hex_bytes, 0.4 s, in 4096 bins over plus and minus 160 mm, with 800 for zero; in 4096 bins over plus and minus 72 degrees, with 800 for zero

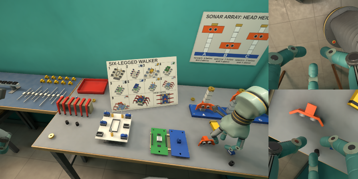R 374 521 305, -1 100 1, 100 1 -9, 28, tips 0 -22 147, 19 11 147, -19 11 146. L -354 321 163, 0 100 0, 97 0 23, 30, tips 0 23 147, 20 -11 147, -20 -11 147. Base. Head -13 38. Camera 604, 0 62 79, 100 0 0

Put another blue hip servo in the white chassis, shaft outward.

7BDA478717FD7F96EACDB8008008008008008008008008008018057FF800800800C9F800800800800800800800800800800800800800800
